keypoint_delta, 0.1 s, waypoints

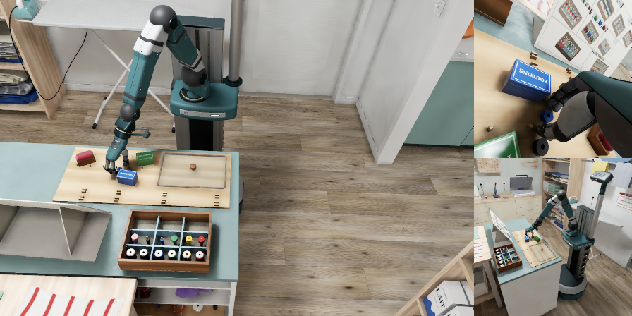R -407 1104 947, 0 100 0, -58 0 -82, 34, tips 15 21 125, 21 70 126, 4 70 126. Base. Camera 1133, 4 73 68, 100 -6 0

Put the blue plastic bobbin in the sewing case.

R501504501495501494501500502t500504500i500500500m500499500 B500500500
